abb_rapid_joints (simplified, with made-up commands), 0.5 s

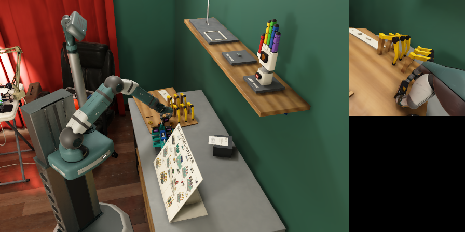R joints -85 50 87 3 25, 89 683 42, -24 11 -96, 41 91 0, 23, tips 15 20 124, 15 72 126, 6 44 71. Torso joints 602. Base. Camera 1204 -580 1258, -52 63 -58, 77 64 0
MoveAbsJ [-85.2,50.1,87.2,2.9,24.9], v10, fine, tool0;
g_MoveTo 23.1;
Set_thumb [15.3,20.0,124.5];
Set_index [15.0,72.4,125.7];
Set_middle [6.4,43.8,70.5];
Set_torso [601.6];
Set_base [0.0,0.0,0.0];

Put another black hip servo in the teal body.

MoveAbsJ [-85.2,50.2,87.4,2.5,26.7], v10, fine, tool0;
g_MoveTo 7.5;
Set_thumb [15.3,26.9,123.0];
Set_index [15.5,65.4,124.2];
Set_middle [6.4,43.9,70.7];
Set_base [0.1,0.0,0.0];
